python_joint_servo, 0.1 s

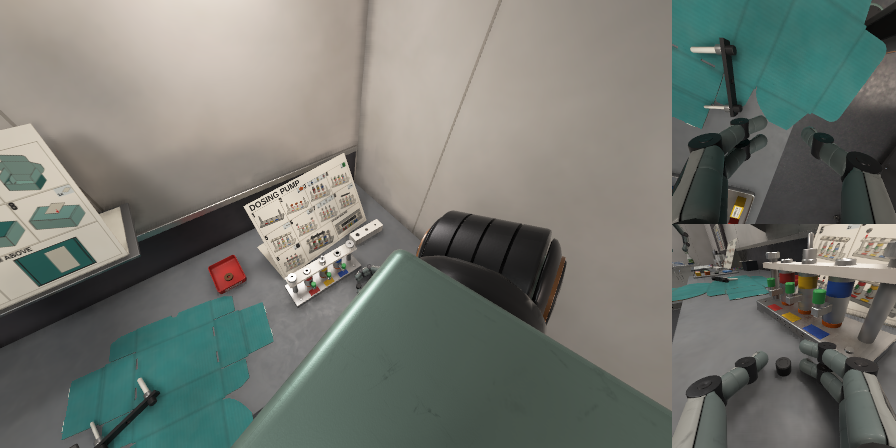R joints -21 35 45 145 -72 -50, 290 -418 22, 71 64 -31, 67 -74 0, 34, tips 0 -26 145, 12 25 146, -12 25 146. L joints 0 16 114 18 -112 7, 402 299 159, 0 0 -100, -100 0 0, 37, tips 0 28 146, 12 -26 147, -12 -26 146. Torso joints 908. Base. Head -50 50. Camera 101 -60 816, 41 -49 -77, -77 -64 0
right.servo_j([-0.359, 0.619, 0.778, 2.539, -1.264, -0.874])
right.gripper.move(0.034)
right.move_thumb(0.000, -0.026, 0.145)
right.move_index(0.012, 0.025, 0.146)
right.move_middle(-0.012, 0.025, 0.146)
left.servo_j([-0.005, 0.286, 1.984, 0.310, -1.957, 0.124])
left.gripper.move(0.037)
left.move_thumb(0.000, 0.028, 0.146)
left.move_index(0.012, -0.026, 0.147)
left.move_middle(-0.012, -0.026, 0.146)
torso.move(0.908)
base.move(0.000, 0.000, 0.000)
head.move(-0.874, 0.872)

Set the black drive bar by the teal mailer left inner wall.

right.servo_j([-0.377, 0.628, 0.806, 2.551, -1.253, -0.868])
right.move_middle(-0.012, 0.024, 0.147)
left.servo_j([0.000, 0.281, 1.977, 0.304, -1.955, 0.119])
left.gripper.move(0.035)
left.move_thumb(0.000, 0.025, 0.146)
left.move_index(0.012, -0.024, 0.147)
left.move_middle(-0.012, -0.024, 0.146)
